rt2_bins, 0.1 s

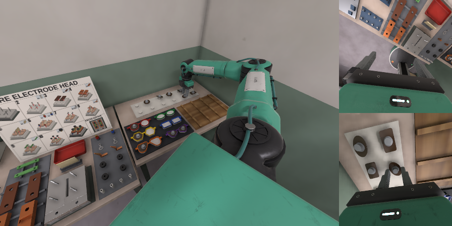R 502 -699 33, -1 -1 -100, -94 35 1, 32. L 478 248 291, 0 0 -100, 0 -100 0, 110. Base. Head -49 45. Camera 107 -63 585, 45 -53 -71, -76 -65 0

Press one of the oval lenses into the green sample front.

0 128 128 127 128 128 128 255 128 128 128 128 128 128 0 128 128 128 128 128
